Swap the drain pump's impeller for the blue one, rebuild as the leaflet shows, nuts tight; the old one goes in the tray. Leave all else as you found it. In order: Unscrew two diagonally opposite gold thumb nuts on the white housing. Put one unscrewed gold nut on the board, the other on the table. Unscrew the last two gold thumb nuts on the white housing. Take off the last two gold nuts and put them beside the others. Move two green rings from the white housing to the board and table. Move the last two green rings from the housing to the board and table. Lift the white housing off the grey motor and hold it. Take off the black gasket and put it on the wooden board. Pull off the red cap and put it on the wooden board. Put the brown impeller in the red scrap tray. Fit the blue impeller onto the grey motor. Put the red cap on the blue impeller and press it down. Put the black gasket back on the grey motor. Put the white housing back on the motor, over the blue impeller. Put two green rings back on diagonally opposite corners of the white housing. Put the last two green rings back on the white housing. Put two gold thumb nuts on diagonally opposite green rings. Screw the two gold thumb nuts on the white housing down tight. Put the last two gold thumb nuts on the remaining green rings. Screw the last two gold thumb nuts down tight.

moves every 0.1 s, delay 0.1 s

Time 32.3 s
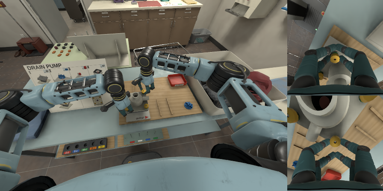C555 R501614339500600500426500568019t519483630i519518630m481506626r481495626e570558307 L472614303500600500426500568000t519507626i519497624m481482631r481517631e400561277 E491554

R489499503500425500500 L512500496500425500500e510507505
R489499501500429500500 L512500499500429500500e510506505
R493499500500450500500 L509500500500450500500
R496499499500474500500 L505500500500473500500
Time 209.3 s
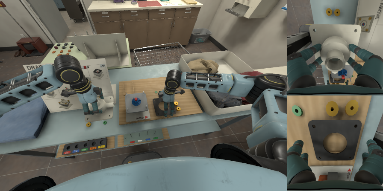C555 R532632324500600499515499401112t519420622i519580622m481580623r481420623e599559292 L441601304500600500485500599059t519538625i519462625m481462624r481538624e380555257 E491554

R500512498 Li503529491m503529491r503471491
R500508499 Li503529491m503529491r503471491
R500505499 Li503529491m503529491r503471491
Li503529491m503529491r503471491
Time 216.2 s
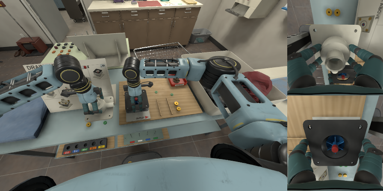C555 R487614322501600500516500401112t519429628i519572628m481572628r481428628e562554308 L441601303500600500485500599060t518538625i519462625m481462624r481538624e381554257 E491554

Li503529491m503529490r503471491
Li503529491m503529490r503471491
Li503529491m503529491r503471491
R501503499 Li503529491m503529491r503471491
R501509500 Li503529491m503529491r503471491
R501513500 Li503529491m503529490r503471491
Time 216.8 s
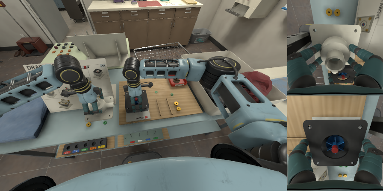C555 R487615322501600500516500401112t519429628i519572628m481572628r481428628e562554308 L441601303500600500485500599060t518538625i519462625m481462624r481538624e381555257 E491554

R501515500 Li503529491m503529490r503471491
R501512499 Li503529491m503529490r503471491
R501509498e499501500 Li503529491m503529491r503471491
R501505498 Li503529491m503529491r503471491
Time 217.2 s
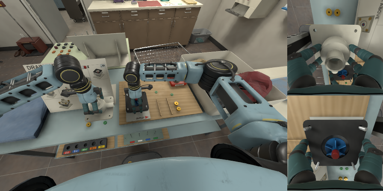C555 R487619322501600500516500401112t519429628i519572628m481572628r481429628e561557308 L441601303500600500485500599060t518538625i519462625m481462624r481538624e381554257 E491554

Li503529491m503529490r503471491
Li503529491m503529490r503471491
Li503529491m503529490r503471491
Li503529491m503529491r503471491
Li503529491m503529491r503471491
Rt500505502i500493503m500490504r500509503 Li503529491m503529490r503471491
Rt500499500i500501500m500501500r500499500 Li503529491m503529490r503471491
R500500499t500498499i500502499m500502499r500498499 Li503529491m503529490r503471491
Rt500496497i500504497m500504497r500496497 Li503529491m503529490r503471491
Rt500493495i500507495m500507495r500493495 Li503529491m503529490r503471491
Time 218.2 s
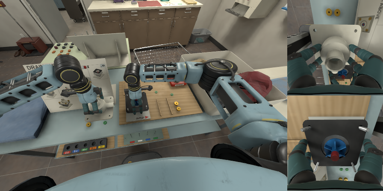C555 R487621322501600500516500401112t519427627i519574627m481574627r481426627e561556308 L441601303500600500485500599060t518538625i519462625m481462624r481538624e381554257 E491554

Rt500493495 Li503529491m503529490r503471491
Rt500496497i500504497m500504497r500496497 Li503529491m503529490r503471491
Ri500501499 Li503529491m503529490r503471491
Li503529491m503529490r503471491
Li503529491m503529490r503471491
R501496499 L502496499i503529491m503529490r503471491
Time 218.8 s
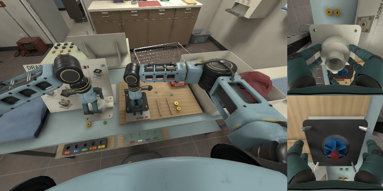C555 R487621322501600500516500401112t519420622i519580622m481580622r481420622e561556308 L441601303500600500485500599060t518538625i519462625m481462624r481538624e381554257 E491554

R501490500 L505489500i503529491m503529490r503471491
R502481500 L513485504i503529491m503529491r503471491
R504473500 L524484508i503529491m503529491r503471491
R511467500 L537488514i503529491m503529490r503471491e527495535
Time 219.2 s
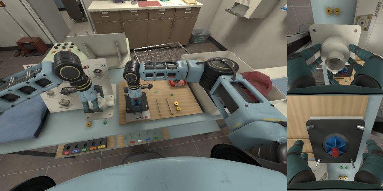C555 R487617322501600501516500401112t519420622i519580622m481580622r481420622e562555308 L443597304500600500485500599060t518538625i519462625m481462624r481538624e382554259 E491554

R522464501 L550492518i503529491m503529490r503471491e535497541
R535465502 L557495521i503529491m503529490r503471491e542497543
R544469503499500500500 L560497522i503529491m503529490r503471491e547498541
R550475503 L559501522i503529491m503529490r503471491e548498536
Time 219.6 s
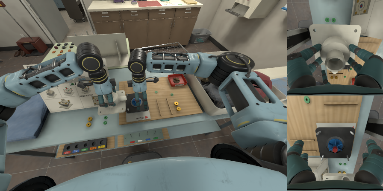C555 R495605322501600501516501401112t519420622i519580622m481580622r481420622e568550307 L459595311500600499485501599060t518538625i519462625m481462624r481538624e392553272 E491554

R553480504499500500500 L558505522501500499500t500482497i503529491m503529490r503471491
R555486504 L554509520i503529491m503529490r503471491
R555491504499501500500 L547513517i503529491m503529490r503471491
R551496503 L535515513i503529491m503529490r503471491
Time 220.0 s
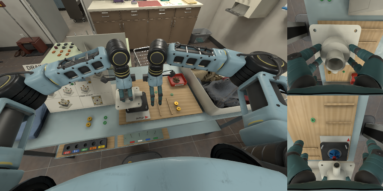C555 R512598324500600500516500401112t519420622i519580622m481580622r481420622e583547303 L478597319500600499485501599060t518538625i519462625m481462624r481538624e409552284 E491554

R545501502e533498479 L521518507i503529491m503529490r503471491
R534506501e525499483 L509517503i503529491m503529490r503471491
R522509500e517502489 L502514500i503529491m503529490r503471491
R512509499 L499509499i503529491m503529490r503471491
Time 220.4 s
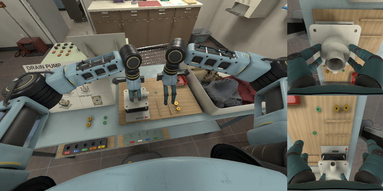C555 R527599325500600500515500401112t519420622i519580622m481580622r481420622e596547295 L486603322500600500485500599060t519538625i519462625m481462624r481538624e417555287 E491554

Li503529491m503529490r503471491
Li503529491m503529490r503471491
Li503529491m503529490r503471491
Li503529491m503529490r503471491
L499499499i503529491m503529490r503471491
Li503529491m503529490r503471491
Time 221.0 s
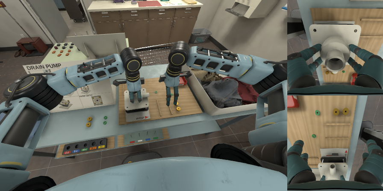C555 R529601325500600500515500401112t519420622i519580622m481580622r481420622e599548293 L486605322501600500485500599060t519538625i519462625m481462624r481538624e418556287 E491554

Li503529491m503529490r503471491
R498499499 Li503529491m503529490r503471491
Li503529491m503529490r503471491
Li503529491m503529490r503471491
Li503529491m503529490r503471491
Li503529491m503529490r503471491
Li503529491m503529490r503471491
Li503529491m503529490r503471491
L500499498499500502500i503529491m503529490r503471491
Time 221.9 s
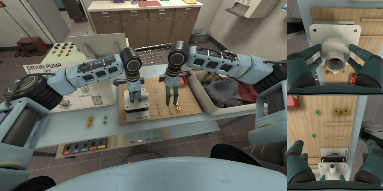C555 R529601326500600500515500401112t519420622i519580622m481580622r481420622e598548293 L486605322501600500485500599060t519538625i519462625m481462624r481538624e418556287 E491554

L500500498499500504500t500482496i503529491m503529490r503471491
L500501498i503529491m503529490r503471491
L500502499i503529491m503529490r503471491
L500503498i503529491m503529490r503471491
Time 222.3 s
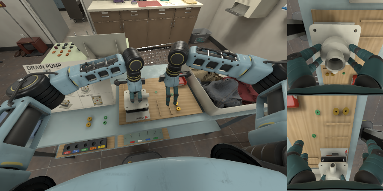C555 R529601325500600500515500401112t519420622i519580622m481580622r481420622e598548293 L486606322497600499485500599060t519538625i519462625m481462624r481538624e419555287 E491554

L499504498i503529491m503529490r503471491
L499503498i503529491m503529490r503471491
Li503529491m503529490r503471491
Li503529491m503529490r503471491
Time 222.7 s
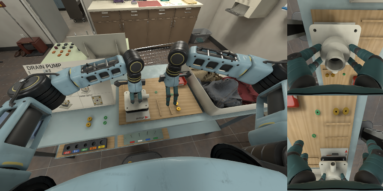C555 R529601325500600500515500401112t519420622i519580622m481580622r481420622e598548293 L486607321497600499485500599060t519538625i519462625m481462624r481538624e420556287 E491554

Li503529491m503529490r503471491
Li503529491m503529490r503471491
L499500499i503529491m503529490r503471491
L499504499i503529491m503529490r503471491
L499508499i503529491m503529490r503471491
L499511499i503529491m503529490r503471491
L499512499i503529491m503529490r503471491
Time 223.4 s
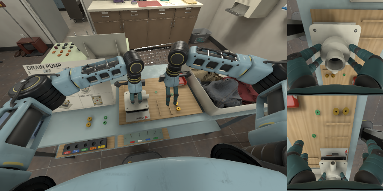C555 R529601326500600500515500401112t519420622i519580622m481580622r481420622e598548293 L486608322497600499485500599060t519538625i519462625m481462624r481538624e419557287 E491554

L500510498i503529491m503529490r503471491
L500507498i503529491m503529490r503471491
Li503529491m503529490r503471491
Li503529491m503529490r503471491
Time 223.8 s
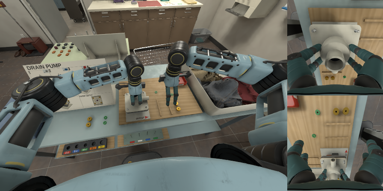C555 R529601325500600500515500401112t519420622i519580622m481580622r481420622e598548293 L486612321497600499485501599060t519538625i519462625m481462624r481538624e420559287 E491554

Li503529491m503529490r503471491
Li503529491m503529490r503471491
Li503529491m503529490r503471491
L499500499t500486498i502522495m502523494r502478494
Lt500495500i501508499m501508499r501492499
Lt500501502i500499502m500499502r500501502
Lt500503507i500497506m500497507r500503507
Lt500505506i500496506m500496507r500504507
Lt500512504i500488504m500488506r500512506
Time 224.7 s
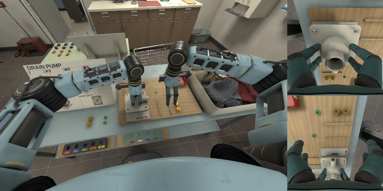C555 R529601326500600500515500401112t519420622i519580622m481580622r481420622e598548294 L486613322497600499485500599066t519541629i519459629m481459628r481541627e419559287 E491554

Lt500510501i500490502
R499499498 Li500493500m500493501r500507501
hold
hold
